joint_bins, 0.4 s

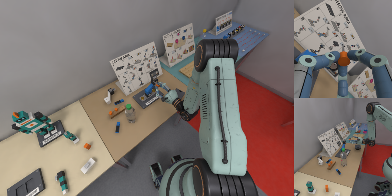R joints 22 50 132 137 100 -123, 493 -38 209, 94 35 1, 31 -82 48, 16, tips 0 -15 146, 15 9 146, -14 8 146. Torso joints 262. Base. Camera 43 188 780, 55 -18 -82, -30 -95 0

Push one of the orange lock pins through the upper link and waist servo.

124 183 92 129 143 114 2 128 128 128 128 128 128 128 128 128 128 128 128 128
